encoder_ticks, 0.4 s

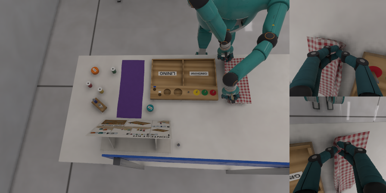R joints 165 43 -138 132 -59 18 168, 357 -26 40, -1 28 -96, -3 96 28, 0, tips 0 -7 146, 12 5 147, -12 6 147. L joints 123 10 -83 33 -96 97 -39, 627 -21 39, 7 29 -96, 5 -96 -28, 0, tips 0 4 141, 12 -5 144, -12 -5 144. Torso joints 366. Base. Camera 1070 -409 1216, -35 -10 -93, -5 99 -9
3921,2540,477,3548,1382,2247,3956,0,0,-7,146,12,5,147,-12,6,147,3448,2164,1103,2424,958,3149,1600,0,0,4,141,12,-5,144,-12,-5,144,366,0,0,2048

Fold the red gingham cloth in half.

3912,2537,439,3561,1353,2197,3956,0,0,2,141,12,-2,144,-12,-2,144,3444,2102,1089,2332,946,3142,1569,0,0,-18,127,12,12,134,-12,14,134,366,0,0,2048
